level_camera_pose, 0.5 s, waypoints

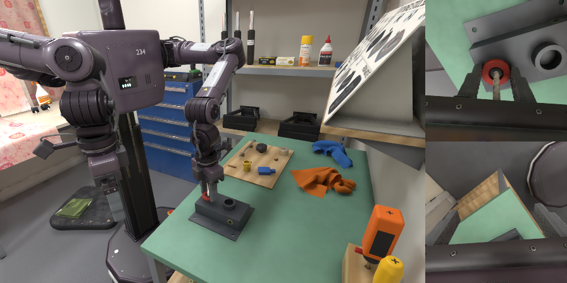R -229 314 378, 0 100 0, -50 0 87, 110. L -30 467 568, 0 100 0, 60 0 -80, 41. Camera 534, -2 44 90, 100 4 0
R443579345500600500450500587110 L492617392500600500560500420041

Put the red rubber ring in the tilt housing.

R443579344 L492619392500600500560500420031
